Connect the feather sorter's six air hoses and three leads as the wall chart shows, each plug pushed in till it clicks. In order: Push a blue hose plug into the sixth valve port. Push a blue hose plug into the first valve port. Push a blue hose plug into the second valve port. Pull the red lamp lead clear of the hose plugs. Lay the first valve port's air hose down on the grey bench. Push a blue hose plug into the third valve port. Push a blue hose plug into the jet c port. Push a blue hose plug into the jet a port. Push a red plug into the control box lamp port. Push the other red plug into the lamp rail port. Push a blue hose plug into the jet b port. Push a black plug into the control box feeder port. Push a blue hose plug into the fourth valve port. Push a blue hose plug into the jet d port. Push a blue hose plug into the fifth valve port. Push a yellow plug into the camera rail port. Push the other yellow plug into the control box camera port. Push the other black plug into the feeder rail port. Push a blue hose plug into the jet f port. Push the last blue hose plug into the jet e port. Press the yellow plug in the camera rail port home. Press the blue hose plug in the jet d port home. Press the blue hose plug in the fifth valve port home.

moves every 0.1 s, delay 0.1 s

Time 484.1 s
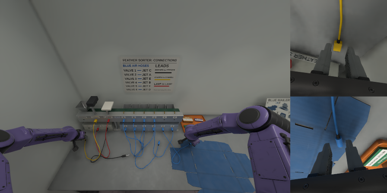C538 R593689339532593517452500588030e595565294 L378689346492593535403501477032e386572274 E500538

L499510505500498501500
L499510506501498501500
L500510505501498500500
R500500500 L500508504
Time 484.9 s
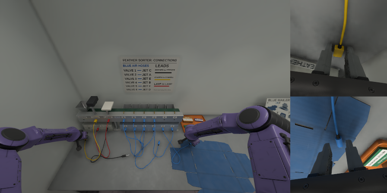C538 R593689339532593517452500588030e595565294 L377695349490593535404500473028e390577279 E500538

L500500500500500500472
hold
hold
hold
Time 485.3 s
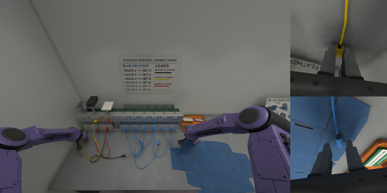C538 R593689339532593517452500588030e595565294 L377695349490593535404500473017e390577279 E500538

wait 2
L500497500500501500500
L500494500500503500500
L501490501500505500500
L502487502500507500500
L503486503500509499500
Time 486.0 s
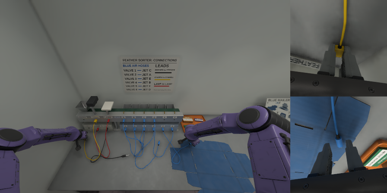C538 R593689339532593517452500588030e595565294 L377693349491593535403500476017e389576277 E500538

L503486505500511499500
L503486507500511500500
L503486510500511500500
L503487513500510500500
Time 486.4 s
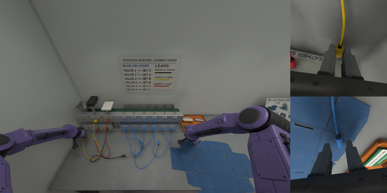C538 R593689339532593517452500588030e595565294 L378688351496593536401500489017e385576273 E500538

L503489515500508500500
L502494516501505500500
L501497515
L500500512
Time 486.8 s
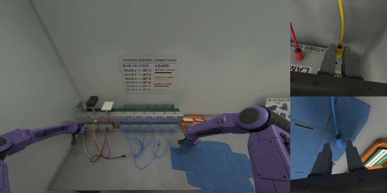C538 R593689339532593517452500588030e595565294 L379684356500593536400500499017e384578272 E500538

L501500510500500500500
hold
hold
hold
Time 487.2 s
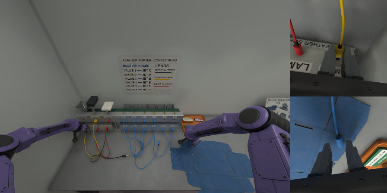C538 R593689339532593517452500588030e595565294 L380684360500593536400500500017e386580274 E500538

L500499501
L500499503
L500499505
L500500505
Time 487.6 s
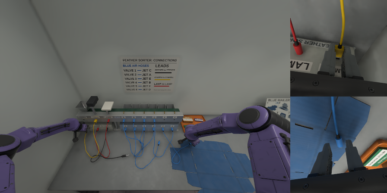C538 R593689339532593517452500588030e595565294 L380684360500593536400500500017e386580274 E500538

L500499505
L500500505
L500500505
L500500506
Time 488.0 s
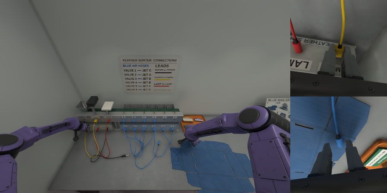C538 R593689339532593517452500588030e595565294 L380684362500593536400500500017e387581276 E500538

hold
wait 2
L500500505
L500500506
L500500507
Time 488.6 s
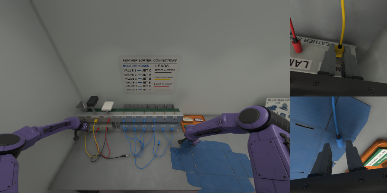C538 R593689339532593517452500588030e595565294 L380684363500593535400500500017e387582277 E500538

R500501501 L500500508
L500500509
L500500509
L500500508
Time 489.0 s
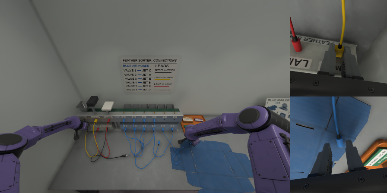C538 R593689339532593517452500588030e595565295 L380684364500594535400500500017e388583277 E500538

L500500508
hold
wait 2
L500500506
L500500504
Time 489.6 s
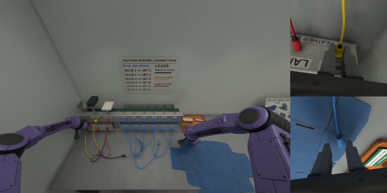C538 R593689339532593518452500588030e595565295 L379684364500594535400500500017e388583278 E500538

L500500502
L500500500
L500500499
L500500497
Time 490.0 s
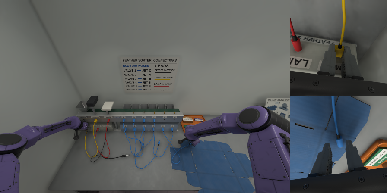C538 R593689339532593517452500588030e595565294 L379684363500593536400500500017e388582277 E500538

hold
hold
L500500497
R500500500
hold
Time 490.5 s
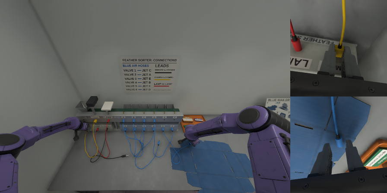C538 R593689338532593517452500588030e595565294 L379684363500593537400500500017e387581276 E500538

hold
R500499499 L500500498
L500500499499500500514
hold
L500499500
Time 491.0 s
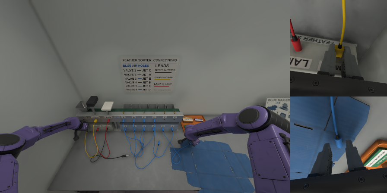C538 R593689339532593517452500588030e595565294 L379684363500593537400500500028e387582276 E500538

hold
hold
L500496498e496499496
L500492496
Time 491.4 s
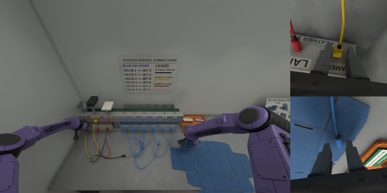C538 R593689339532593517452500588030e595565294 L379684363500593536400500500031e388582276 E500538

L500487494
L501485493
L501485493
L501487494
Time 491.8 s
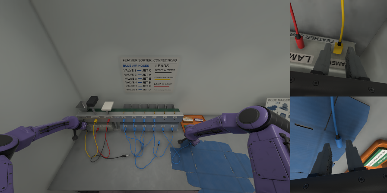C538 R593689339532593517452500588030e595565294 L380680361500593536400500500031e385579274 E500538

L501492496
hold
hold
hold
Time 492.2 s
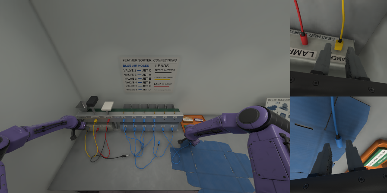C538 R593689339532593517452500588030e595565294 L380676359500593536400500500031e384576272 E500538

hold
Le503496503
Le507490507
L500499501e510487510
Le511487511
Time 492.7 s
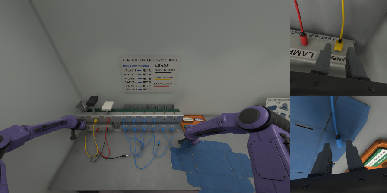C538 R593689339532593517452500588030e595565294 L380676359500593536400500500031e385574273 E500538

Le509491509
hold
hold
L499500499
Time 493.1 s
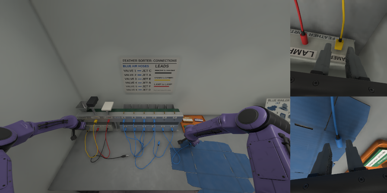C538 R593690339532593517452500588030e594566294 L380677360500593536400500500031e388572276 E500538

hold
hold
L501499499
L502496495498501500500
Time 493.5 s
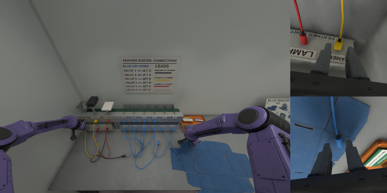C538 R593690339532593517452500588030e594566294 L380677360500593536400500500031e388572276 E500538

L504491491495501500500
L506484485491502500500
L509478479488503500500
L513474475485505500500
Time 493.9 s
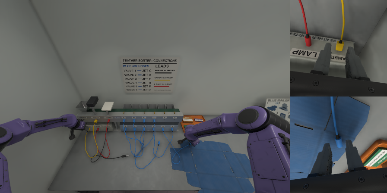C538 R593690339532593517452500588030e595566294 L381673356501596529400500502031e388568275 E500538

L517474472484507501500
L520476471485509501500
L524480470488511502500
L528486471492513502500
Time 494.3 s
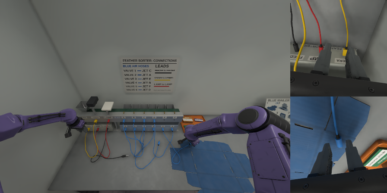C538 R593690339532593517452500588030e594566294 L387664346502599512401501510031e388560272 E500538

L533491474496516502500
L535495478498517501500
L536497483499518501500
L536498486499518500500
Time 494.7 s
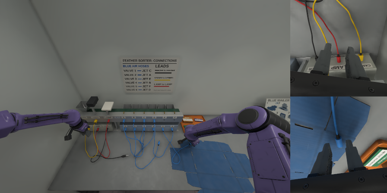C538 R593690339532593517452500588030e594566294 L399661337501600507404499529031e389552270 E500538

L537498488499519500500e504494500
L537497488499518500500
L537497489500518500500
L537497489500518499500
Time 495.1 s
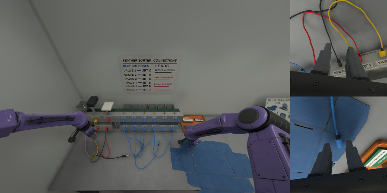C538 R593689339532593517452500588030e595565294 L413660333502600506414499551031e391549270 E500538

L537499489500518499500
L536499489500518498500e504500504
L536500488500518498500
R500500499 L536503486500518497500
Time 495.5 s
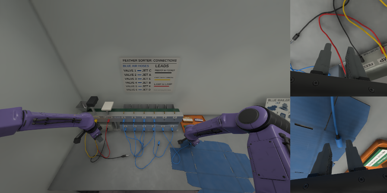C538 R593689339532593517452500588030e594565294 L426659329505600505428500569031e394547272 E500538

L536507485501518496500
L536513484503517494500e500509506
L535518485504516493500
L534522485505515491500
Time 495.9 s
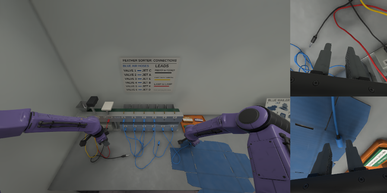C538 R593689339532593517452500588030e594565294 L440662324511599506445501584031e395548274 E500538

L532526486505514491500
L531528486504514491500
L530530488504514491500e502526514
L528532491504514491500
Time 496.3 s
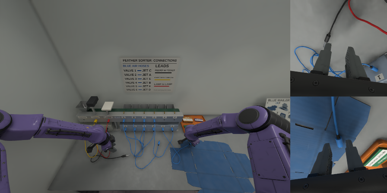C538 R593689339532593517452500588030e595565294 L452672319522597508462501592031e396554279 E500538

L525533494504514492500
L520531496503513493500
L515527498502511495500
L510522500501507496500
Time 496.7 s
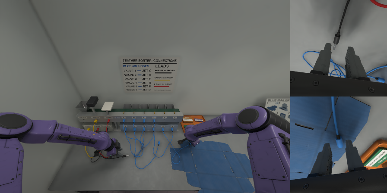C538 R593690338532593517452500588030e595566294 L461684316533594507479500598031e398565284 E500538

L506517500501505497500
hold
L500504500
hold
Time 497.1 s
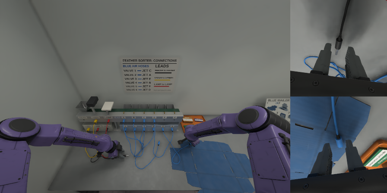C538 R593690338532593517452500588030e594566294 L463689316536593505485500599031e398573285 E500538

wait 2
L500502500
L500505499
L501508499500499501500
L502510498
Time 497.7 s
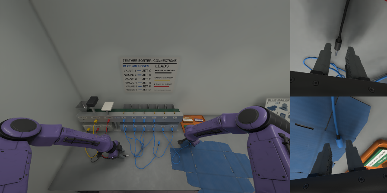C538 R593690339532593517452500588030e594566294 L463690316536593506484500599031e398573286 E500538

L502511499500498500500e505507504
L501510499
L500508500500499500500
L499506499
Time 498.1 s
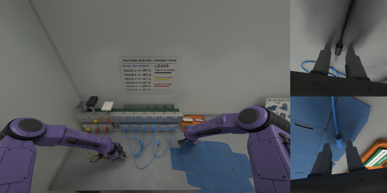C538 R593689338532593517452500588030e594565294 L463694316536593506482500598031e400575287 E500538

R500500500 L500504499
hold
hold
L500500500500500500469
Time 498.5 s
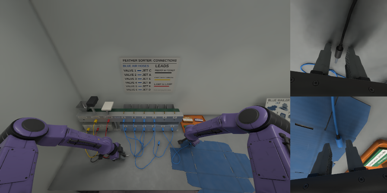C538 R593689339532593517452500588030e594565294 L463695316535593506482500598031e401576288 E500538

hold
hold
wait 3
L500496498499498502500
L499491497499496503500
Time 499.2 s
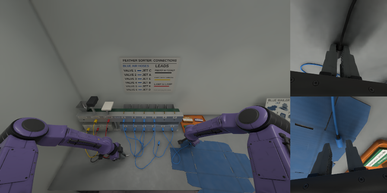C538 R593689339532593517452500588030e594565294 L463695316535593506482500598013e401576288 E500538

L497484495499493505500
L495480494498491507500
L493476493497488509500
L492474493497487510500
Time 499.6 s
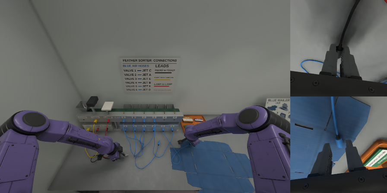C538 R593689339532593517452500588030e595565294 L462690314530595507475500597013e406568290 E500538

L491473494497486510500
L490474496497486509500
L490475497496485508500
L489477498495485507500
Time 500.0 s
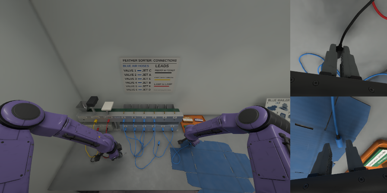C538 R593689339532593517452500588030e595565294 L459681312517598508459500591013e409556288 E500538

L489478501495485507500e501482492
L488479502494486507500
L488479504494486507500
L487479504494485506500
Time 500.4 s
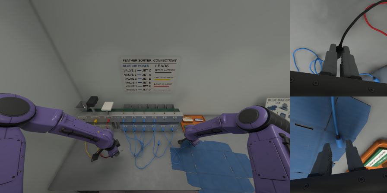C538 R593689339532593517452500588030e594565294 L455672312507600504442501581013e410548285 E500538

L487479505494485506500
L488480505494485505500
L487481505494485505500
L486481506495484504500
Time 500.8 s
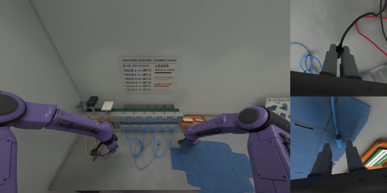C538 R593689339532593517452500588030e595565294 L451665314500600497428502569013e410544283 E500538

L485481508496484504500
L484482509496484504500
L482482511497484503500e493495493
L480482511497484502500
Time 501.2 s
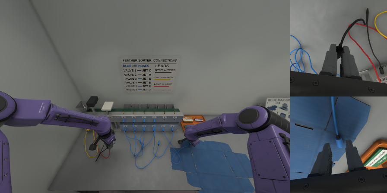C538 R593689339532593517452500588030e595565294 L445658317496600491415502553013e409540280 E500538

L477482512499483502500
L475483512499483502500
L473485513500484501500
L473486514501485501500
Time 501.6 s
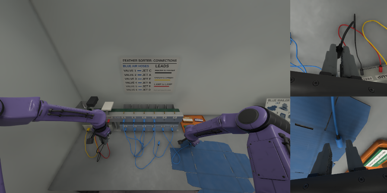C538 R593690339532593517452500588030e595566294 L437652321496599488406500534013e406539276 E500538

L472487514501485501500
L472487514501486501500e490500491
L471488514501487500500
L471490514501488500500
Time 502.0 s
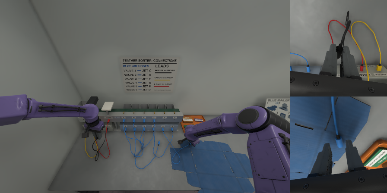C538 R593690339532593517452500588030e594565294 L427647326498599489401499515013e403538273 E500538

L470492514502490500500
L471493514502491500500
L470494514502492500500
L469495514502493499500
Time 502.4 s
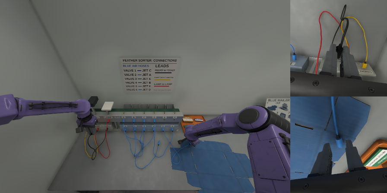C538 R593689339532593517452500588030e595565294 L416643331500600490400500501013e399539270 E500538

L468498513503496499500e486511496
L467501513504498499500
L467504511505499500500
L466507510507500500500
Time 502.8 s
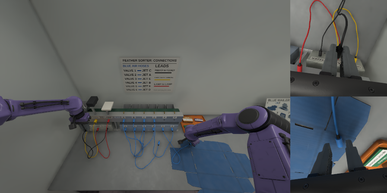C538 R593689339532593517452500588030e594565294 L404642336502600494400501495013e394542269 E500538

L468510510510501501500
L469512510512501501500
L471514511513501501500e483513488
L473515512514501501500
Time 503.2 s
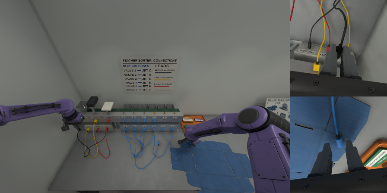C538 R593690339532593517452500588030e594565294 L392645340501600504400501496013e389546266 E500538

L477516511515502501500
L482515510516502501500
L487515511516502501500
L489515514515502501500
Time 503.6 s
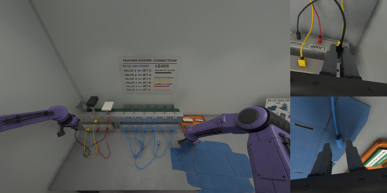C538 R593690339532593517452500588030e595565294 L383651344500598522400501498013e384551261 E500538

L492513517510502500500
L494508520506501500500
L497503518
L499500515
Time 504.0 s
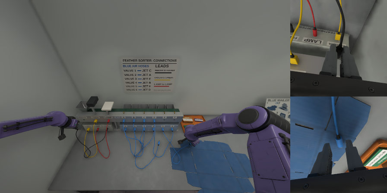C538 R593689339532593517452500588030e595565294 L380656349501594535400501500013e382556262 E500538

L500499508
hold
hold
hold
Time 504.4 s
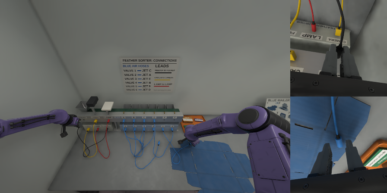C538 R593690339532593517452500588030e594565294 L379656353500593536400500500013e383557264 E500538

L500500501
L500500503
L501500504
L501500504
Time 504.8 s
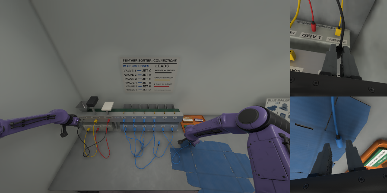C538 R593690339532593517452500588030e595565294 L379656353500593536400500500013e383557264 E500538

L501499504
L501499503
L501499502
hold
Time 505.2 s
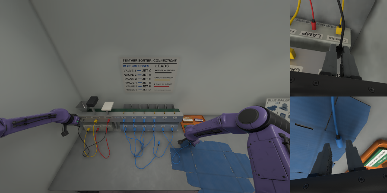C538 R593690339532593517452500588030e595565294 L380656355500593536400500500013e383557265 E500538

hold
hold
L500500501
L500500502
L500500503
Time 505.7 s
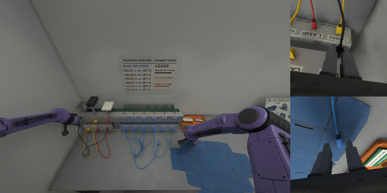C538 R593690339532593517452500588030e595565294 L380656355500593536400500500013e384558266 E500538

L500499503
L500499504
L500499504
L500500504
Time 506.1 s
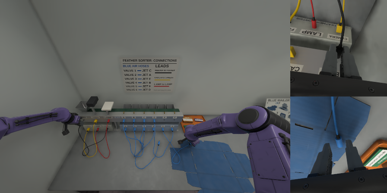C538 R593690339532593517452500588030e595565294 L380656357500593536400500500013e384558267 E500538

L500500503
hold
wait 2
L499499502
L499499504
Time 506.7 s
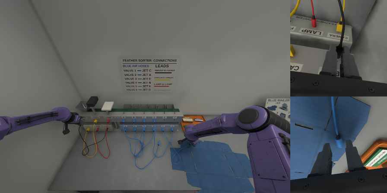C538 R593690339532593517452500588030e595565294 L380656358500593536400500500013e384558268 E500538

L500500505
L500500506
L500500506
L500500507
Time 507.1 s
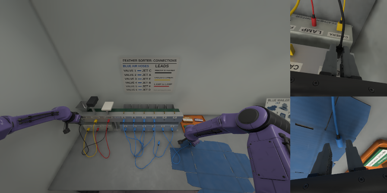C538 R593690339532593517452500588030e594566294 L380656359500593536400500500013e385559269 E500538

L500500507
L500500507
L500500507
L499500508
